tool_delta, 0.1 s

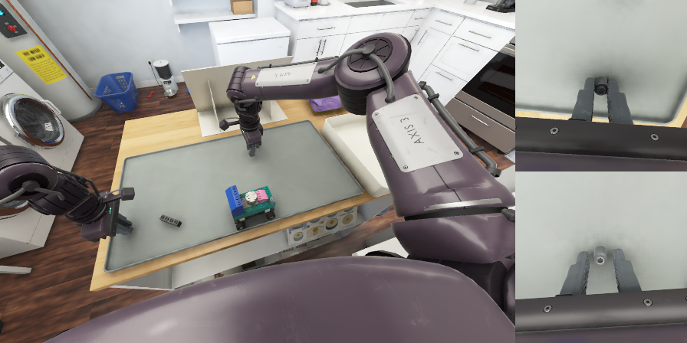R -26 509 472, 0 100 0, -34 0 94, 28. L -389 512 163, 0 100 0, 34 0 -94, 14. Base. Head -12 54. Camera 539, 0 81 58, 100 0 0

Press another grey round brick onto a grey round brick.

R499500503500500500500 L500500500500500500486 B500500500
